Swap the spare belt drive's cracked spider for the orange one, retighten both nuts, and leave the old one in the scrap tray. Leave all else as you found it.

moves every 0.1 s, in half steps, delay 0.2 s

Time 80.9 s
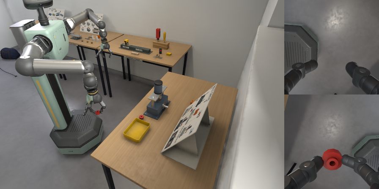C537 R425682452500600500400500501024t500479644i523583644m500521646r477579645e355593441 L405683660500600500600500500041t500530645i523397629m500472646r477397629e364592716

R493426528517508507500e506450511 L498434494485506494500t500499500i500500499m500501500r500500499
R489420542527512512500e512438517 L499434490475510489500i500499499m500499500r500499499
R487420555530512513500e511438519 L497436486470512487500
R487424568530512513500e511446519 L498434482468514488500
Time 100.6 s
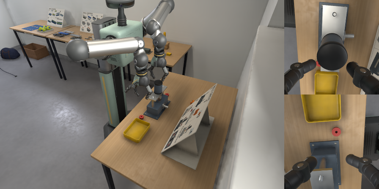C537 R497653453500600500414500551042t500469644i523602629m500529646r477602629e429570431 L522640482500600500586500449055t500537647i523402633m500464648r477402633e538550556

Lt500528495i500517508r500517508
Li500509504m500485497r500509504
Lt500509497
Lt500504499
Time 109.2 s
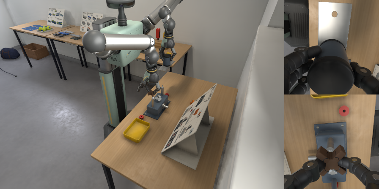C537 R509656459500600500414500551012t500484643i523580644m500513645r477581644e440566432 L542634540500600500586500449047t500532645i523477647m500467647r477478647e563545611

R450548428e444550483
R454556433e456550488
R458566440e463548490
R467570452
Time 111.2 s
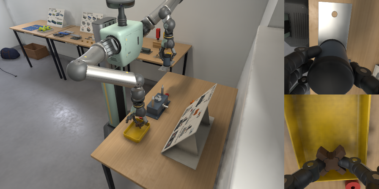C537 R491694433500600500414500552012t500484643i523578645m500513645r477577645e424594425 L543634540500600500586500449047t500532645i523477647m500467647r477478647e563545611

R499512503
R499502503
hold
hold
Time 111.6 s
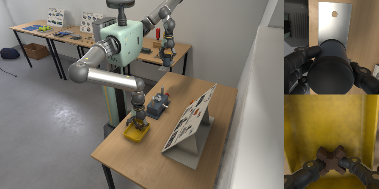C537 R491698433500600500414500552012t500484643i523578645m500513645r477577645e425595425 L543635540500600500586500449047t500532645i523477647m500467647r477478647e564545611

R499498503t500514494m500478490
R499500503t500499500m500499500
R499498503m500501500
hold
Rt500500499
Rt500499500m500500499
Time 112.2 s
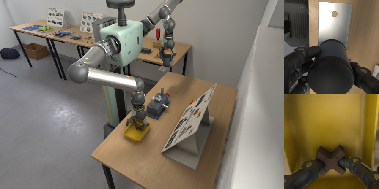C537 R491698433500600500414500552016t500482644i523578645m500516646r477577645e425595425 L543635540500600500586500449047t500532645i523477647m500467647r477478647e564545611

Rt500497500m500502500
Rt500497500m500503500
R499494503
R499480503
R499466503i500512494m500502500r500512494
R499458503t500499501i500514492m500502501r500514492
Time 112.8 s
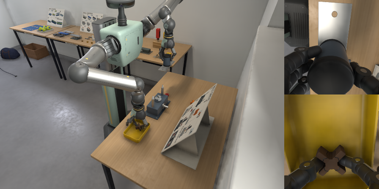C537 R491697433500600500414500552022t500479644i523578645m500518646r477577645e424595425 L543635540500600500586500449047t500532645i523477647m500467647r477478647e564545611

R499448504i500514492m500502501r500517490
R510430509t500499501i500511492r500515490
R524414515t500499500i500510492m500501500r500511492
R541408526501502502500t500499500i500508493r500506495e545450501
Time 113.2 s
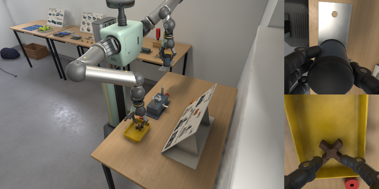C537 R492687433501600500414501552025t500478645i523593637m500521646r477593636e422592426 L543635540500600500586500449047t500532645i523477647m500467647r477478647e564545611

R550416536e559432505
R563426542500502500500r500503497e570420514
R571438545500504500500e579424519
R576448548500504500500e586440521
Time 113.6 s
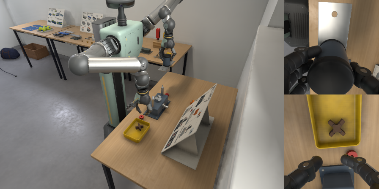C537 R501668439500600500415500553027t500477645i523601630m500521646r477600632e433579427 L543635540500600500586500449047t500532645i523477647m500467647r477478647e564545611

R581458550500504500500e591452524
R583468550500504500500i500501500e592450534
R587474550500504500500e594456540
R587478555500506500500e592472540
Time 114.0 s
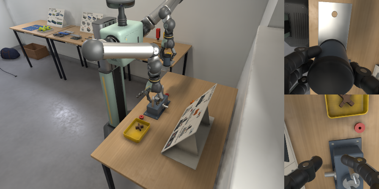C537 R519658449500600499417500556027t500477645i523602629m500521646r477600632e452566433 L543634540500600500586500449047t500532645i523477647m500467647r477478647e563545611

R586484559501506497500e590484541
R585492557501504497500
R584498554499504498500
R583504552500504500500
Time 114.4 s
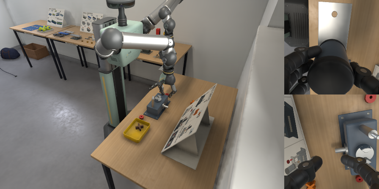C537 R539654461500600500419500559027t500477645i523603629m500521646r477600632e472561442 L543635540500600500586500449047t500532645i523477647m500467647r477478647e563545611

R583508552500504500500
R586514553499504498500
R586522553499504498500
R583530552501504497500
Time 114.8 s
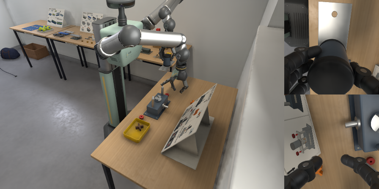C537 R558656472499600500421499561027t500477645i523603629m500521646r477600632e491564454 L543635540500600500586500449047t500532645i523477647m500467647r477478647e563545611

R582536548501504497500e576534573
R576546544499504498500
R569554542499504498500
R557568535499504498500 Lt500465486m500524492r500520492
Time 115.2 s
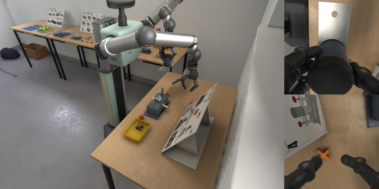C537 R577663483499600500423499564027t500477645i523603629m500521646r477600632e508571470 L543635540500600500586500449047t500532645i523477647m500467647r477478647e563545611

R538574525
R519566512 L496492499
R506552504
R498538501
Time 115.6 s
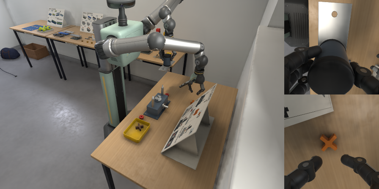C537 R589679490499600500424499566027t500477645i523603629m500521646r477600632e517584481 L543635540500600500586500449047t500532645i523477647m500468646r477478647e563545611

R497528499
R499512498
hold
hold
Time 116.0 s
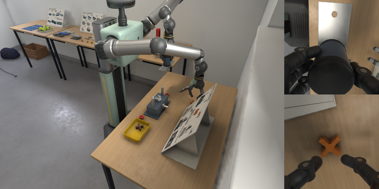C537 R590687490500600500424500566027t500477645i523603629m500521646r477600632e518589481 L543634540500600500586500449047t500532645i523477647m500468646r477478647e563545611

R494498500
hold
R496500499t500498500m500502500
R497514497t500497500m500503500
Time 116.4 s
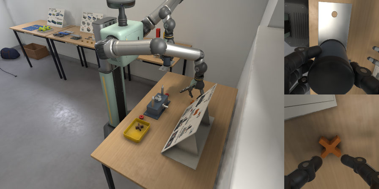C537 R590687490500600500424500566027t500477645i523603629m500521646r477600632e518589481 L543635540500600500586500449047t500532645i523477647m500468646r477478647e563545611

R496528495
R497536497
R496536499
R496530499
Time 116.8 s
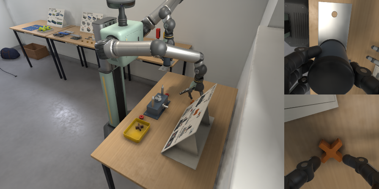C537 R590693489499600500424500566032t500474645i523603629m500524646r477600632e519593481 L543635540500600500586500449047t500532645i523477647m500468646r477478647e563545611

R496522499
R496512499
hold
hold
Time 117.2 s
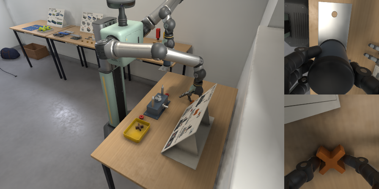C537 R589699489500600500424500565033t500474645i523603629m500524646r477600632e520596482 L543635540500600500586500449047t500532645i523477647m500468646r477478647e563545611

hold
hold
R496496499
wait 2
R496498499
hold
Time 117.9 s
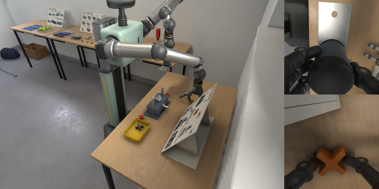C537 R589698489500600500424500566033t500474645i523603629m500524646r477600632e519596481 L543635540500600500586500449047t500532645i523477647m500468646r477478647e563545611

R496498499
Rt500503500m500497500r500503498
Rt500507500m500493500
Rt500510500m500490500
Rt500504499i500499501m500494498r500501499
Rt500515494i500496503m500477490r500496503
Rt500505498i500499501m500491497r500499500
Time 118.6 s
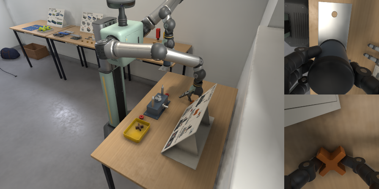C537 R589698489500600500424500566019t500481645i523603629m500517647r477602629e519596481 L543635540500600500586500449047t500532645i523477647m500468646r477478647e563545611

Rt500516494i500496503m500477491r500496503
Rt500526487i500494505m500464479r500495504
R496484499t500530484m500459472
R495462498t500530484i500494505m500459472r500494505
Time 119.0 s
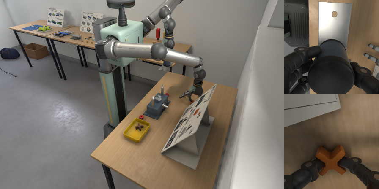C537 R589698489500600500424500566013t500483644i523599632m500514645r477599632e519596481 L543635540500600500586500449047t500532645i523477647m500468646r477478647e563545611

R489438498t500529484i500493505r500493504
R477416500i500493505r500493504
R461406498500498500500r500493504
R448412497500496500500i500496502r500494503
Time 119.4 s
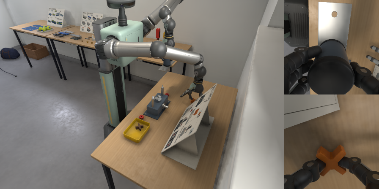C537 R588689489500600500424500566012t500484643i523591638m500513645r477591638e516587477 L543635540500600500586500449047t500532645i523477647m500468646r477478647e563545611

R435420495500494500500
R423426493501494502500t500527485i500498501m500460473r500495503
R418436488501494502500i500496502
R411442488501494502500
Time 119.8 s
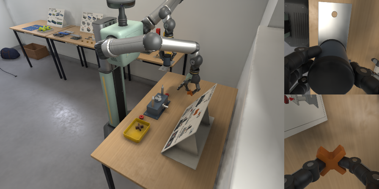C537 R576670488501600499422501563012t500484643i523586641m500513645r477584641e506573465 L543635540500600500586500449047t500532645i523477647m500468646r477478647e563545611

R406450490501494502500i500496502r500496502
R402460491501492502500i500496502r500496502e429452459
R397468491501492502500e424452463
R397478489501492502500e426474458
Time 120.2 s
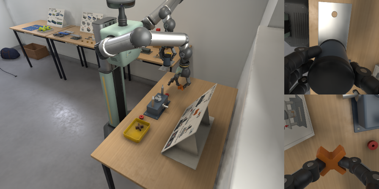C537 R557658486501600499419501559012t500484643i523582643m500513645r477580644e490563453 L543635540500600500586500449047t500532645i523477647m500468646r477478647e563545611

R399496488501492502500e431496454
R402516485501492502500e436508456
R413536488501494502500
R434550493501496502500
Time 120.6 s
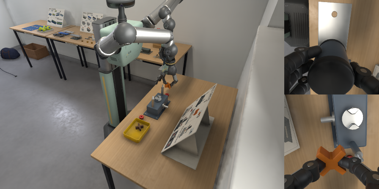C537 R535656483501600499416501554012t500484643i523580644m500513645r477578645e473560444 L543634540500600500586500449047t500532645i523477647m500468646r477478647e564545611

R459556497
R483550500500498500500
R494542502e514534491
R497530503
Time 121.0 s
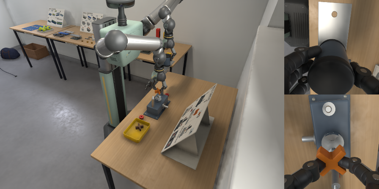C537 R523667481500600500414500551012t500484643i523580645m500513645r477578645e470567438 L542634540500600500586500449047t500532645i523477647m500468646r477478647e563545611

R499518503
R499506503
hold
hold
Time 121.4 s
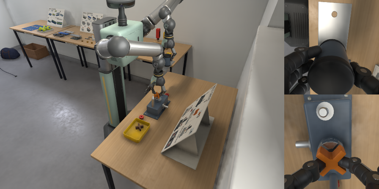C537 R523673481500600500414500551012t500484643i523580645m500513645r477578645e471571437 L543635540500600500586500449047t500532645i523477647m500468646r477478647e563545611

hold
hold
R499498503
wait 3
R501500502
R501504502
R500506500
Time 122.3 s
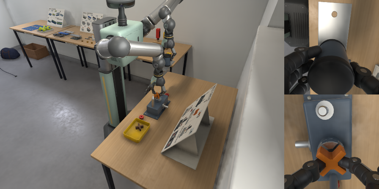C537 R523673482500600500414500551012t500484643i523580645m500513645r477578645e472571437 L543634540500600500586500449047t500532645i523477647m500468646r477478647e563545611

R498506501
R498508501
R496508501
R496508501
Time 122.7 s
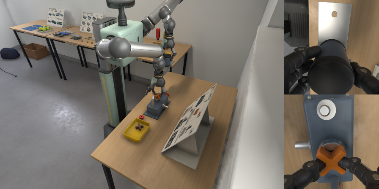C537 R523675481500600500414500551012t500484643i523580645m500513645r477578645e472572437 L543635540500600500586500449047t500532645i523477647m500468646r477478647e563545611

R498506501
R499506503
R499506503
R499506503
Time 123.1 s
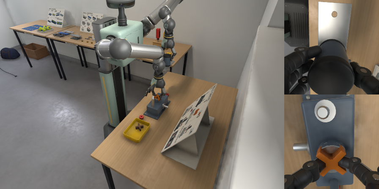C537 R523677481500600500414500551012t500484643i523580645m500513645r477578645e473573437 L543634540500600500586500449047t500532645i523477647m500468646r477478647e563545611

hold
hold
Rt500521489i500499500m500467481
R498502501t500508497m500488495
